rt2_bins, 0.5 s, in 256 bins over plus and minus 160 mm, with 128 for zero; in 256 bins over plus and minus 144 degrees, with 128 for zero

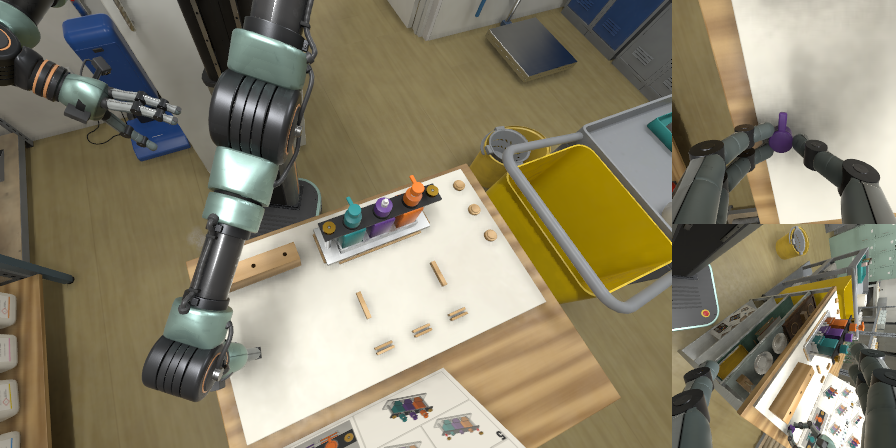R 188 -77 196, -3 76 -65, 1 65 76, 126, tips 0 -75 146, 12 74 147, -12 74 147. L 584 127 39, 0 1 -100, -29 96 1, 17, tips 0 16 145, 12 -18 146, -12 -18 147. Base. Camera 550 287 692, -38 1 -92, -10 99 5

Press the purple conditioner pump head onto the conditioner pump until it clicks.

0 128 128 128 128 128 128 0 128 128 128 128 128 128 128 128 128 127 128 133 128 128 128 252 128 127 128 128 130 128 128 129 128 128 128 128
